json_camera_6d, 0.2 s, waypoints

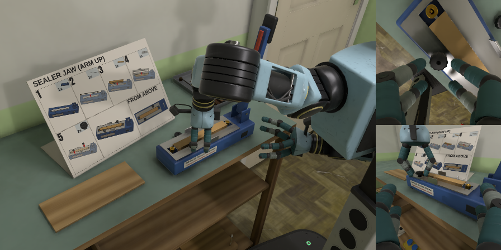R 234 37 1048, -98 -13 13, 18 -60 77, 112, tips 19 -66 131, 19 66 131, -19 66 131, -19 -66 131. L 36 53 1021, -4 79 61, 6 -61 79, 33, tips 19 24 131, 19 -25 131, -19 -24 131, -19 24 131. Base. Camera 757, 4 -79 -62
{"right": {"position": [0.234, 0.037, 1.048], "rotation": [0.023, -0.786, -0.618, 0.185, -0.605, 0.775], "gripper": 0.112, "thumb": [0.019, -0.066, 0.131], "index": [0.019, 0.066, 0.131], "middle": [-0.019, 0.066, 0.131], "ring": [-0.019, -0.066, 0.131]}, "left": {"position": [0.036, 0.053, 1.021], "rotation": [-0.998, -0.063, 0.021, 0.056, -0.610, 0.791], "gripper": 0.033, "thumb": [0.019, 0.024, 0.131], "index": [0.019, -0.025, 0.131], "middle": [-0.019, -0.024, 0.131], "ring": [-0.019, 0.024, 0.131]}, "base": [0.000, 0.000, 0.000]}

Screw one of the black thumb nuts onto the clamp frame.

{"right": {"position": [0.234, 0.037, 1.048], "rotation": [0.023, -0.785, -0.619, 0.185, -0.606, 0.774], "gripper": 0.112, "thumb": [0.019, -0.066, 0.131], "index": [0.019, 0.066, 0.131], "middle": [-0.019, 0.066, 0.131], "ring": [-0.019, -0.066, 0.131]}, "left": {"position": [0.035, 0.048, 1.028], "rotation": [-0.918, 0.214, -0.334, -0.395, -0.574, 0.718], "gripper": 0.033, "thumb": [0.019, 0.025, 0.131], "index": [0.019, -0.025, 0.131], "middle": [-0.019, -0.024, 0.131], "ring": [-0.019, 0.024, 0.131]}, "base": [0.000, 0.000, 0.000]}
